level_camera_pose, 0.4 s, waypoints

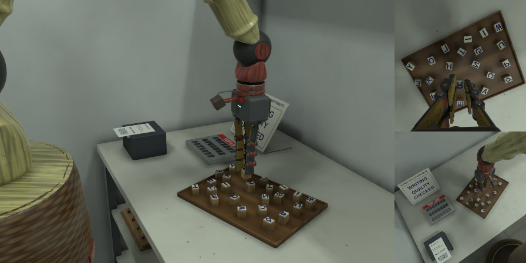R 118 432 874, 0 100 0, 39 0 -92, 15. Base. Camera 531, 0 37 93, 100 0 0
R529608468500600500539500408015 B500500500

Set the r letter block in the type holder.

R529604482500600499586500449010
